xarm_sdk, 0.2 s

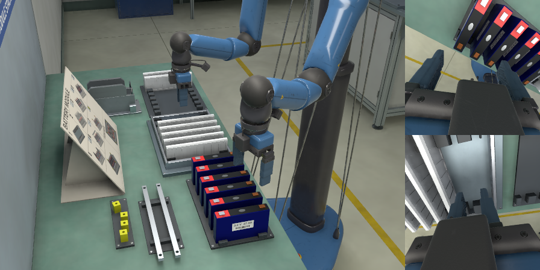R 423 -205 108, 0 0 -100, -35 -94 0, 28. L 574 360 198, 0 0 -100, 0 -100 0, 94. Base. Camera 1218 1067 895, -48 -70 -53, -82 57 0
right.set_servo_cartesian([423.2, -205.4, 108.1, -179.8, 0.1, -20.4])
right.set_gripper_position(250)
left.set_servo_cartesian([573.7, 359.6, 197.9, 180.0, 0.0, 0.0])
left.set_gripper_position(850)
base.move(0.0, 0.0, 0.0)

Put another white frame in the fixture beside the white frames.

right.set_servo_cartesian([404.7, -253.3, 106.8, -180.1, 0.1, -20.4])
left.set_servo_cartesian([573.7, 359.3, 198.1, 180.0, 0.0, 0.0])
base.move(0.0, -0.1, 0.0)
